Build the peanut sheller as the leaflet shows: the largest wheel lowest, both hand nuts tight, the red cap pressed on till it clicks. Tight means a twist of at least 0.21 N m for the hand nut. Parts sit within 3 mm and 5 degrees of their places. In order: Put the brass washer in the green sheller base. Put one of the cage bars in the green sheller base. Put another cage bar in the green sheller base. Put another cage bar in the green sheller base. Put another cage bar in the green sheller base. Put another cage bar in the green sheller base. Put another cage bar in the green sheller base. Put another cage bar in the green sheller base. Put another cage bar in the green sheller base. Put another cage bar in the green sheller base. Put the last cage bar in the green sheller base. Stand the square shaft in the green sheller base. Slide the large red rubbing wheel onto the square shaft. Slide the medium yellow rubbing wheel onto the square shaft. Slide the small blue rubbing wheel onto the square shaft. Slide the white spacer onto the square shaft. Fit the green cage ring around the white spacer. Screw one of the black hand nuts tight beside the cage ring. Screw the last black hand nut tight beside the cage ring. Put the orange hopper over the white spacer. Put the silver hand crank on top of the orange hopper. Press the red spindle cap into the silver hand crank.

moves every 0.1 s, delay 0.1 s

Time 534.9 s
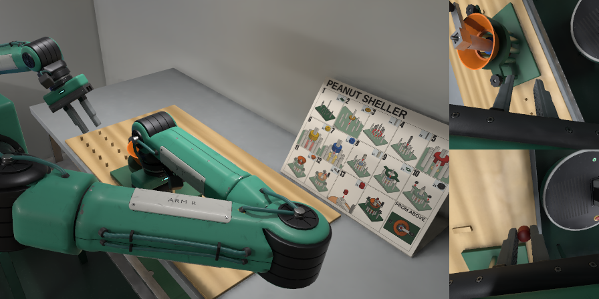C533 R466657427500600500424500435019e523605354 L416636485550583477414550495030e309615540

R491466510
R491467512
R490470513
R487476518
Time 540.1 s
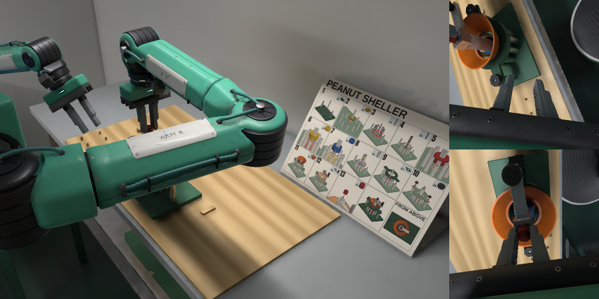C533 R455631475500600500424500435019e514591405 L415636485550583477414550495030e309615540

hold
R500501498
hold
R500501499
hold
R500502498
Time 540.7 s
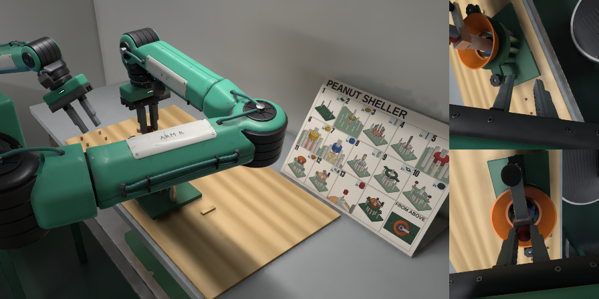C533 R455631475500600500424500435019e514591405 L415636485550583477414550495030e309615540

hold
R500499499
hold
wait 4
R500500498
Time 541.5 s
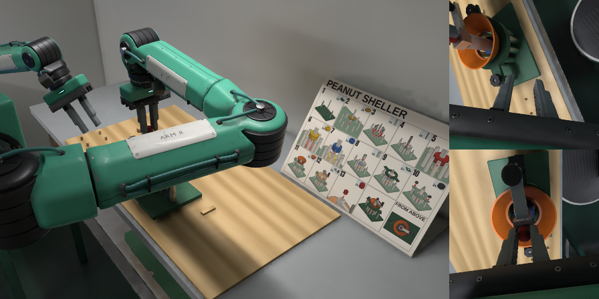C533 R455631475500600500424500435019e514591405 L415636485550583477414550495030e309615540

R500502498
R500505498
R500507498
R500508498
R501509498
hold
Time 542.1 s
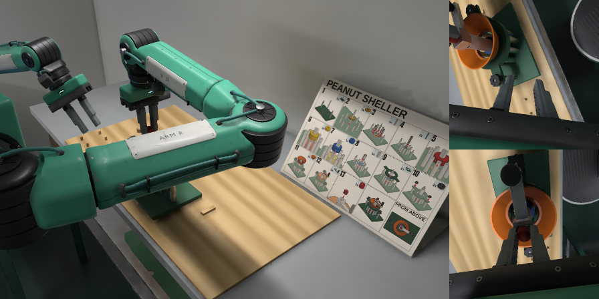C533 R454632475500600500424500435019e514592405 L415636485550583477414551495030e309615540

R500510498
hold
hold
hold
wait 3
